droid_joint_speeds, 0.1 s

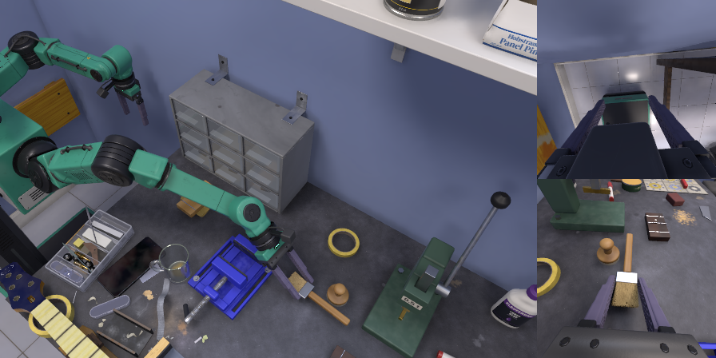R joints -20 128 -53 69 110 -28 -101, 227 -841 778, -5 -73 -68, -100 7 0, 41. L joints 97 14 -88 97 98 -93 84, 435 -44 724, 0 0 -100, 0 -100 0, 80. Torso joints 482. Camera -156 -1008 1704, 51 35 -79, 58 -81 1

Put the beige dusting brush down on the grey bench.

[-0.07, -0.03, 0.01, 0.01, -0.05, 0.06, 0.09, 0.61, 0.00, 0.00, 0.00, 0.00, 0.00, 0.00, 0.00, 0.00, 0.000]
